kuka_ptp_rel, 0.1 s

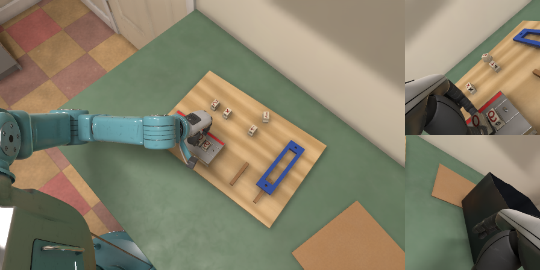R joints 26 3 -32 117 -7 -100 30, 465 -82 917, 0 0 -100, 100 0 0, 96, tips 15 -12 123, 21 106 124, 4 106 125. L joints 3 30 -2 127 -1 -101 59, 398 381 880, 1 0 -100, -65 -76 0, 8, tips 16 -31 124, 16 -63 125, 7 -45 63. Torso joints 330. Base. Camera 413 34 1655, -1 41 -91, 100 -4 -3

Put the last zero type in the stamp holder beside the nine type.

L: PTP_REL {A1 -0.17, A2 -0.15, A3 -0.21, A4 -0.39, A5 -0.28, A6 0.52, A7 0.15}
L: GRIP(0.0)
